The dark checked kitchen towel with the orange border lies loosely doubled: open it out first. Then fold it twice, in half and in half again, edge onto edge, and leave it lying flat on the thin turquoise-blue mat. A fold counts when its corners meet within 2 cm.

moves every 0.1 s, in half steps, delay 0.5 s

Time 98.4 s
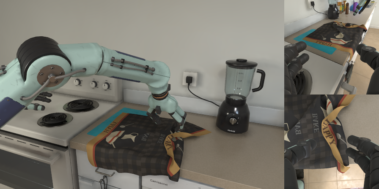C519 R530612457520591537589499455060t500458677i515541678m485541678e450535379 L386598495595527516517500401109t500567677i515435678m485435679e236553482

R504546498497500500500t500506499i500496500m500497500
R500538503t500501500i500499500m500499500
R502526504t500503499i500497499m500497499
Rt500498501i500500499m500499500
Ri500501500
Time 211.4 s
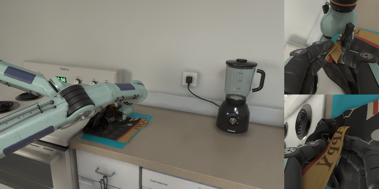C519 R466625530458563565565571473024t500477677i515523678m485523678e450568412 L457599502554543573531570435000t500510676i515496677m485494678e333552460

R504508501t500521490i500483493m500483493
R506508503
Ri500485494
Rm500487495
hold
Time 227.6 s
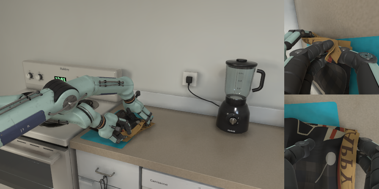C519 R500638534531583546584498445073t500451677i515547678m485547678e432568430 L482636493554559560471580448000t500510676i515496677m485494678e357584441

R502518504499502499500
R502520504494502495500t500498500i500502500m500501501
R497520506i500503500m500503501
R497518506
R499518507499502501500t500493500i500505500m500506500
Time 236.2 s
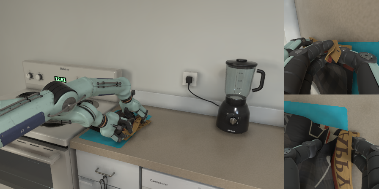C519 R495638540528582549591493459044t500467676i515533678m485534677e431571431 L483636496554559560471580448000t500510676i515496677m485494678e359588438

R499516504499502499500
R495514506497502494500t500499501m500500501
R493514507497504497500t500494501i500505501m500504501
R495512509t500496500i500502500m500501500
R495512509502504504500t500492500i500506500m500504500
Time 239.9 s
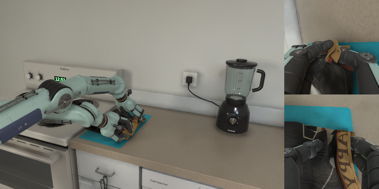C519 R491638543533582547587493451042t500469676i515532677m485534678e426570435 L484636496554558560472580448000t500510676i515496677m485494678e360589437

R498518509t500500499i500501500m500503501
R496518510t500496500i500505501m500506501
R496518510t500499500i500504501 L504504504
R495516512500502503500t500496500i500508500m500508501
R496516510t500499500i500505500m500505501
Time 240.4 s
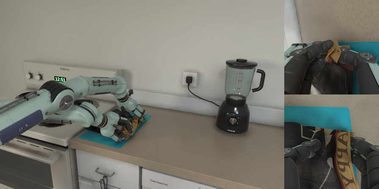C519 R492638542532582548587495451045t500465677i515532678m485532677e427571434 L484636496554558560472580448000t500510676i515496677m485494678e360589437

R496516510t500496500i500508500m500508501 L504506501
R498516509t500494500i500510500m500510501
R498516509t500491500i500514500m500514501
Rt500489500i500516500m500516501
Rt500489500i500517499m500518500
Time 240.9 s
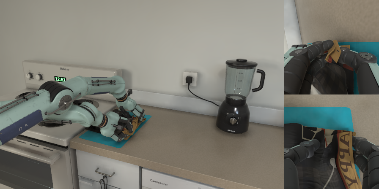C519 R491638543532582547586495449055t500461676i515539678m485539677e426571435 L484636496554558560472580448000t500510676i515496677m485494678e360589437

Rt500488500i500518499m500518500
Rt500488500i500517499m500517499
Rt500488500i500517499m500516499
Rt500486500i500515499m500515499
Rt500485500i500512499m500512499
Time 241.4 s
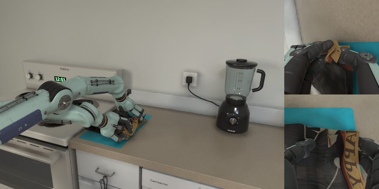C519 R490639544532582547586495449081t500451677i515554678m485554678e425572435 L484636496554559560472580448000t500510676i515496677m485494678e360589437

R502510504500500503500t500487499i500506499m500505499
Rt500490498i500502499m500499500
Rt500506500i500496501m500495502
Rt500520501i500486503m500485504
Rt500530500i500478504m500477505
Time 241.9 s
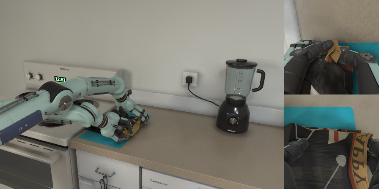C519 R490639544532582547586496449125t500432677i515578677m485581676e426572435 L484637496554559560471580448000t500510676i515496677m485494678e360589437

Rt500527499i500479503m500476504
Ri500486501
Rt500507499m500486501
Rt500500499i500498499m500490500
Rt500495500i500502499m500493499
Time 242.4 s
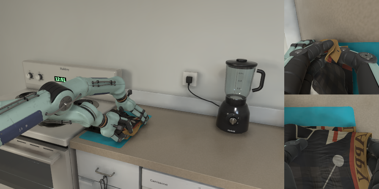C519 R490639544531582548586497449103t500444677i515567679m485573679e426572435 L484636496554559560471580448000t500510676i515496677m485494678e360589437

Rt500503500i500495498m500486498
Rt500502500i500496498m500489498
Rt500501500i500497499
Rt500501500i500498500m500491500
hold
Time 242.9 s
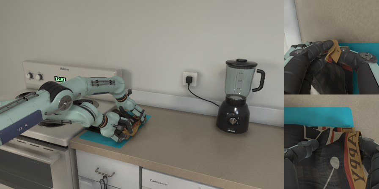C519 R490639544532582547586495450078t500458676i515554680m485563680e426572435 L484637496554559560471580448000t500510676i515496677m485494678e360589437

Rt500501500i500499500m500493500
hold
hold
Rt500499500
Ri500501500
Lt500476487i500516491m500521490
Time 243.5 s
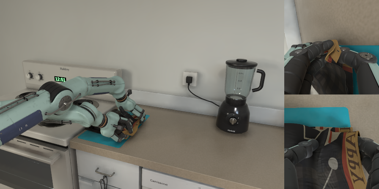C519 R490639544532582547586496450071t500460676i515549678m485557678e426572435 L484637496554559560471580448000t500510676i515496677m485494678e360589437

R500502506t500499501 L504504504t500466479i500525486m500529484
R500490506t500495501i500499500m500493501 L502504507t500465476i500526484m500531482
R502482504506496508500t500493500m500493500 L500504508t500464476
R504482501513490515500t500493500 L499504510
R507486498518488519500m500496500 L499506507
R507490498518486519500m500496500 L500506508t500465477
R504492501518488516500 L500504508t500471481i500520488m500525486
R504494501513490512500m500497500 Lt500489493i500503496m500507495
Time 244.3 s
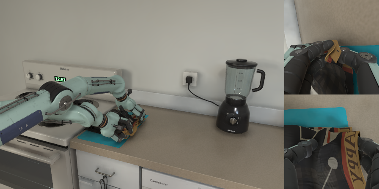C519 R490637544529582549587498450073t500455677i515548678m485552678e427571434 L483637497554559560471580448000t500510676i515496677m485494678e359589438

R504498501509494508500 L504502504t500508500i500487501m500489500
Ri500501500 L503500506t500513502i500482502m500485501
L504498504t500515502i500482502m500484501
Rm500501500 L505496507t500509501i500490501m500491500
L506498505t500503500i500497500m500497500
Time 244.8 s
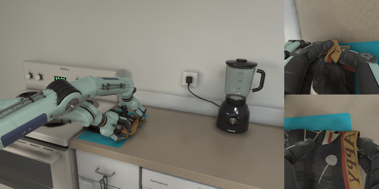C519 R490633543513578562590517460075t500451677i515548678m485548678e436568427 L483637498554559560471580448000t500510676i515496677m485494678e359588439

L506500505i500501500
L506500505t500499500m500501500
Lm500501500
L501500499
L495500490
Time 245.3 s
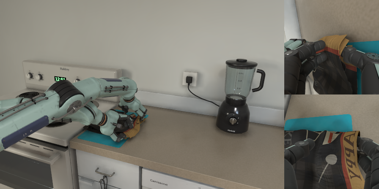C519 R490633543510576564590520462075t500451677i515548678m485547678e438568425 L483636499554559560471580448024t500524677i515477678m485478678e359589438

L489500485
L486502479
L486502477
L486502474
L480500474
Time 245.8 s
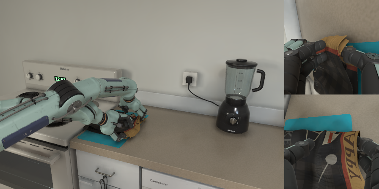C519 R490633543510576564590520462075t500451677i515548678m485548678e438568425 L483635498554559560471580448022t500523677i515478678m485478678e360589437

L478496474
L469482477501500499500
L459472482503500497500
L456466492503500497500e459442533
L460468496503500497500e465452527
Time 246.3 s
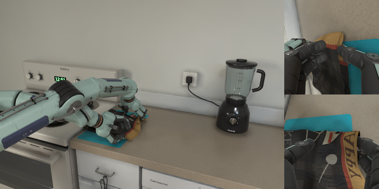C519 R490633543510576564590520462075t500451677i515548678m485548678e438568425 L478634491555558560472580448022t500523677i515478678m485479678e354578446

L476480497
hold
hold
L502504504
hold
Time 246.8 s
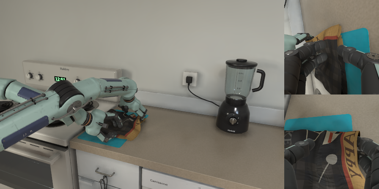C519 R490633543510576564590520462075t500451677i515548678m485548678e438568425 L468627487556555562474583450022t500523677i515478678m485479678e345565454

hold
hold
L501502501
L500502500
hold
hold
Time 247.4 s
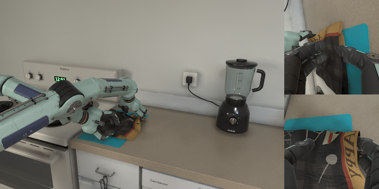C519 R490633543510576564590520462075t500451677i515548678m485548678e438568425 L467626486556555562474583450022t500523677i515478678m485479678e344563455

L500502503
hold
L500502508498498496500
L497502527488490486500
L491502549479482476500
L485502564470476467500
L485502570466474463500
L487500574464474462500e464514543
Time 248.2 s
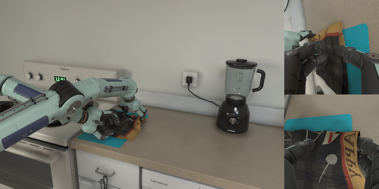C519 R490633543510576564590520462075t500451677i515548678m485548678e438568425 L467625486556555562474583450022t500523677i515478678m485479678e344563455

L487502574463474461500e464518543
L484502574463472461500e465516539
L484502574463472464500e469518534
R497502506 L485502573463474464500e468518533
R493504507 L487502574463474464500e469524531
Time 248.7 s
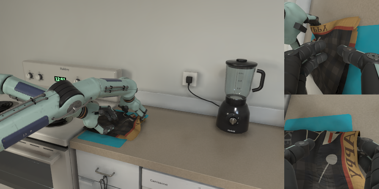C519 R490633543510576564590520462075t500451677i515548678m485548678e438568425 L464625502559554560510569428022t500523677i515478678m485479678e337566463

R489504509 L485502576463474464500
R490506508 L487508577464476465500
R493508507 L489520574472482474500
R497512506 L493532567481488483500
R500516503 L500540551491494492500
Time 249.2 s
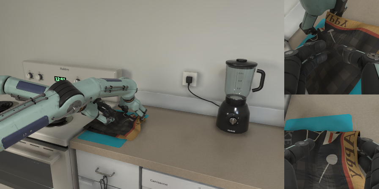C519 R489633544510576564590520462075t500451677i515548678m485548678e438568425 L460624520563553556547532418022t500523677i515478678m485479678e329573472

R503518503 L502544540
R503516503 L503540524
R502516504 L502534513
L502526504
R500516503 L502524504
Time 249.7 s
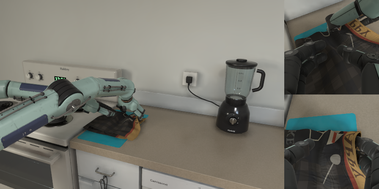C519 R487634545510576564590520462075t500451677i515548678m485548678e437568425 L457630537566553554563502422022t500523677i515478678m485479678e328582476

Rm500502501
hold
hold
Rm500503501 Lt500502501
hold
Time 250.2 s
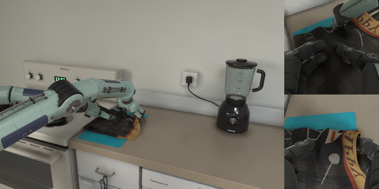C519 R488636544511576564590519462074t500451677i515548678m485547678e438568425 L457635540566552554563502422022t500523676i515478678m485479678e329586475

L504516504502498507500m500499501
L506514503506498517500t500502501
Rm500503501 L510514501508498526500
L510516501506498527500t500503501
Rm500504500 L509520502502498521500
L506524503501498517500t500504502
L507526501501500514500t500505502
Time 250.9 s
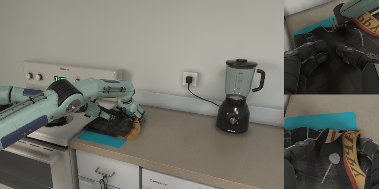C519 R488635544511576564591519462075t500451677i515548678m485547678e437568425 L457635540563553556563506423021t500522676i515478678m485478678e331586474

R502514504m500504501 L507510501500500508500t500503501
Lm500501499
Rm500505501 L504506504
hold
Lt500501500
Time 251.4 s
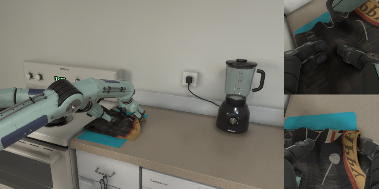C519 R488636544511576564591519462074t500451677i515548678m485547677e437568425 L458638540553562558562518424023t500524677i515478678m485478679e340588465

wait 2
Rm500505501
R503516503 L502506504t500501501m500501500
R507516501 L497506506
R510516501 L493506507t500500501
R511516499 L492506509t500499500m500501500
R513516498 L491506510t500499499
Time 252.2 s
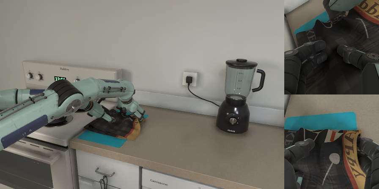C519 R488635544511576564590519462075t500451677i515548678m485548678e437568425 L458638540552562558562519424023t500524677i515478678m485478678e342589464

R513516498m500507501 L491506510t500499499
R513516498m500508501 L491504510t500499499m500499500
R513516498 L492504509m500499500
R513516498m500510501 L492504509t500499499
R511516499 L493506507
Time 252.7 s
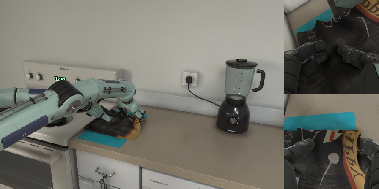C519 R489636544511576564590519462074t500451677i515548678m485546678e438569425 L456638541552562558562519424023t500524678i515478678m485479678e338587467

Rm500511501
Lt500499500
Rm500512501
hold
Rm500513501
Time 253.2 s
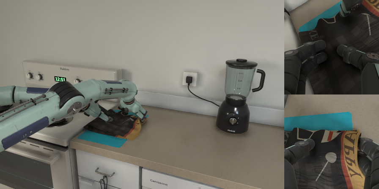C519 R491636543511576564590519462074t500451677i515548678m485545678e439570425 L453638542552562558562519424023t500523676i515478678m485478678e335586470

hold
Rm500513501
Rm500513501 L506506505
Rm500513501
Rm500513501
Rm500513501
Lt500499501
hold
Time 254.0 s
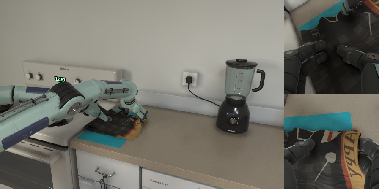C519 R491635543511576564590519462075t500451677i515548678m485547678e439570425 L453638542552563558562519424022t500523676i515478678m485478678e335586470

L503496503
L503480503
L502462491503502503500t500501499i500499500m500499500
L500450476508508510500t500502499
L498454458515518519500t500503499i500498500m500498500
Rm500510500 L494468438523526529500t500504500i500497500m500497500e474446511
Rm500509500 L493480424527532535500i500497500
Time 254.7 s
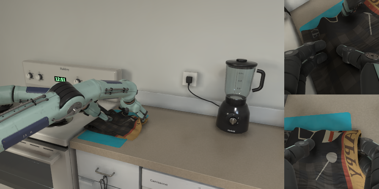C519 R491635543511576564591519462075t500451677i515548678m485549678e439570425 L453637542552563558562519424022t500522677i515478678m485478678e335586470

Rm500508500 L492484420529534540500t500504500i500496500m500496500
L492486420529534540500
Rm500507500 L493490415527536541500t500505500i500495500m500495500
L494500414526534540500t500503500i500497500m500497500
Rm500506501 L494514414523530537500t500505500i500495500m500495500e509468478
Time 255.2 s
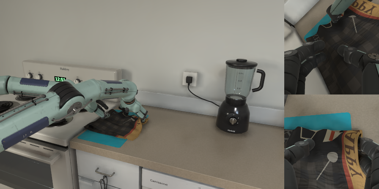C519 R491635543511576564591519462076t500451677i515548678m485551678e439570425 L451625528551563559542542419028t500526676i515476678m485475678e330572472

L499526415521526533500t500502500i500497500m500498500e516478477
L499534421518522530500t500504500i500496500m500496500e521484473
Rm500505501 L501534428516520528500e524488473
L500532438513516525500t500504500i500497500m500496500
Rm500505501 L501524457509512517500t500502500
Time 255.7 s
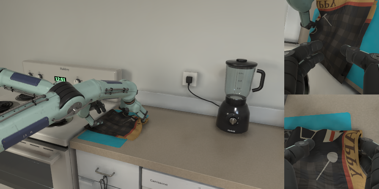C519 R491635543511576564591519462076t500451677i515548678m485550678e439570425 L449623506547564560498569428039t500532676i515470678m485470678e329561468

L501514482
Rm500504501 Li500499500
L502504504
L503504503499500501500
hold
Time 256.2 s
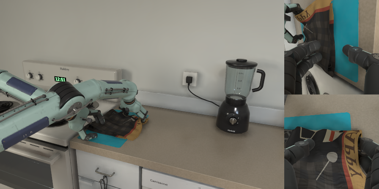C519 R491635543511576564591519462076t500451677i515548678m485550678e439570425 L448629489543566562472575440048t500536677i515466678m485465678e334559463

Rm500504501
hold
Rm500503500
hold
L500504503
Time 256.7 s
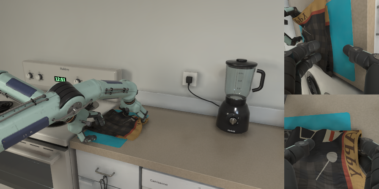C519 R491635543512576564591518462076t500451677i515548678m485549678e439570425 L448630487543566562470575441050t500537677i515465678m485464678e335559462

Rm500503501
hold
hold
Rm500502501e514502488
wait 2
Re515502487
R499518504497500500500
R497522506491500489500
R493526507488500481500
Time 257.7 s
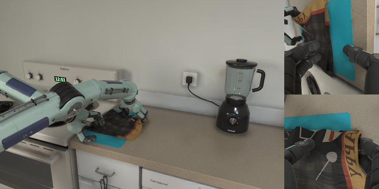C519 R492636543512576564591518462075t500451677i515548678m485549678e440570424 L447630487543566562470575441050t500537677i515465678m485464678e335559462

R493526507486500477500
R496526504489502479500
R499522504491502483500
R499520504492502490500t500498500i500501500m500505501
R497516506
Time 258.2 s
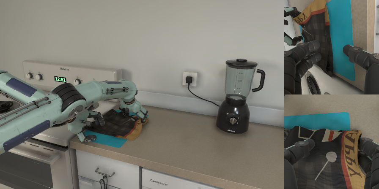C519 R491636543516577561592511461075t500451677i515548678m485548678e438569425 L448630487543566562470575441050t500537677i515465678m485464678e335559462

R497514506t500496500i500503500m500507500
R497514506t500495500i500503500m500507500
R495514506500502503500t500495500i500503500m500507500
R495514506t500492500i500504500m500509500
R495514506t500493500i500502500m500507500
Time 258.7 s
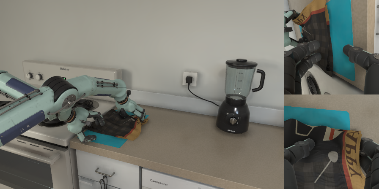C519 R490638544529578555592493461076t500450677i515548678m485548678e432566429 L447630487543566562470575441050t500537677i515465678m485464678e335559462

R495514506t500489500i500505500m500510500
R493514507500502503500t500491500i500502500m500507500
R493514507t500487500i500505500m500510500
R493512507t500490500i500501500m500506500
R497508506497500500500t500488500i500504500m500508500 L501504501
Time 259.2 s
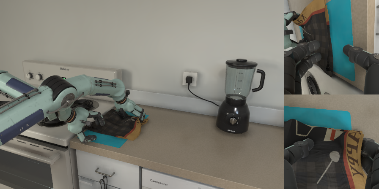C519 R489639544530578555591494459082t500448676i515553678m485554678e431566430 L448630487543566562470575441050t500537677i515465678m485464678e335559462

R499506504497500497500t500489499i500504500m500508499
R499502504497500494500t500491499m500507499
R499500504m500499500
R502502504497500497500t500499500m500495500
Rt500501500
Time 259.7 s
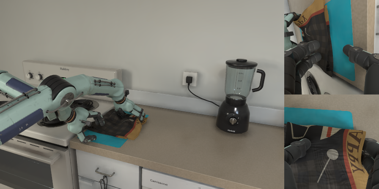C519 R487639545530578555591494459096t500440677i515557678m485560678e430565430 L448630487543566562470575441050t500537677i515465678m485464678e335559462

Rt500510501i500496500m500497501
R502504504t500519501i500490500m500493501 L500504503
Rt500525500i500484500m500487501
Rt500520499i500486500m500487500
Rt500509500i500493500m500493500
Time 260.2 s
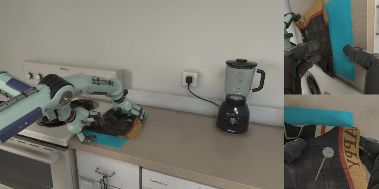C519 R487638545532579553591491459109t500430676i515561678m485563678e428565431 L448630487543566562470575441050t500537677i515465678m485464678e335559462

Rt500508499i500491499m500491499
Ri500492499m500492499
Rt500504499
Rt500502500i500496500m500496500
Rm500497500
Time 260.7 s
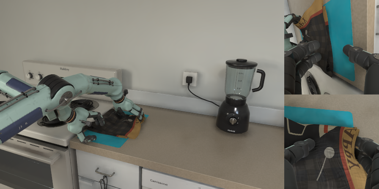C519 R487638545532579553591491459073t500454676i515547678m485552679e428565431 L447630487543566562470575441050t500537677i515465678m485464678e335559462

hold
hold
Rt500500501i500500501e511492488
hold
Re514494488
R500504503i500499500
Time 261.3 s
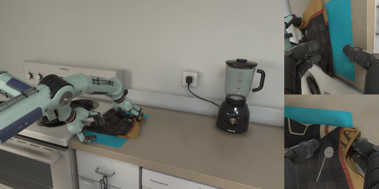C519 R487638545532579553591491459055t500461676i515536677m485542678e428565431 L448630487543566562470575441050t500537677i515465678m485464678e335559462

Re516494485
hold
R502506504498500496500e508494491
R502508504494498486500t500499500i500502500m500498500
R501510501492500485500t500496500i500505500m500499500
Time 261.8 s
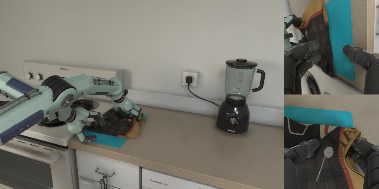C519 R487638545532579553591491459056t500461677i515536678m485542678e431566430 L447630487543566562470575441050t500537677i515465678m485464678e335559462

R504508501495500490500t500495500i500506500m500501500
R508510500m500501500 L503504503
R510512498499500501500t500492500i500505500m500504500
R508512500t500495500i500503500m500502500
R507512501t500492500i500505500m500505500
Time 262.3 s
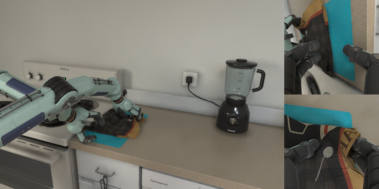C519 R487638545537578551590484460056t500460676i515537678m485541678e430566430 L447630487543566562470575441050t500537677i515465678m485464678e335559462

R506512500t500495500i500503500m500502500
R507512498499500501500t500491500i500506500m500505500
R506512500t500494501i500503500m500503500
R507510501t500491501i500505500m500506500
R507510501t500494501i500503500m500503500
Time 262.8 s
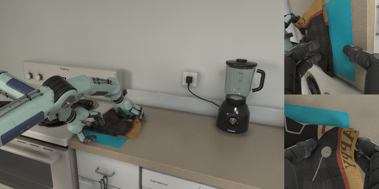C519 R489638544537578551590483459068t500454676i515544678m485544678e431566430 L448630487543566562470575441050t500537677i515465678m485464678e335559462

R507512501499500501500t500490500i500505500m500505500
R507512501t500493500i500503500m500503500
R507512501t500490500i500506500m500506500
R504512501t500493500i500504500m500503500
R504512501t500491500i500506500m500506500
